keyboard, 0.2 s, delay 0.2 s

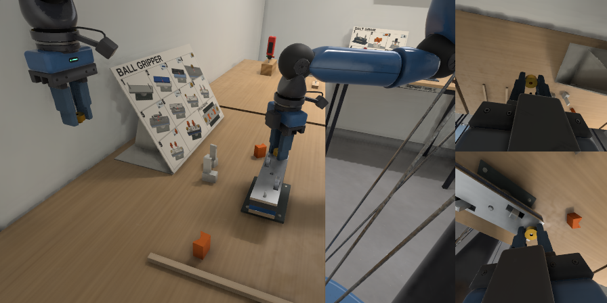R 153 336 558, 0 100 0, -43 0 90, 25. L -278 217 456, 0 100 0, 33 0 95, 25. Base. Camera 426, 3 52 85, 100 -6 0

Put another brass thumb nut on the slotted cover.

R> f1 e7 x3 L> x6
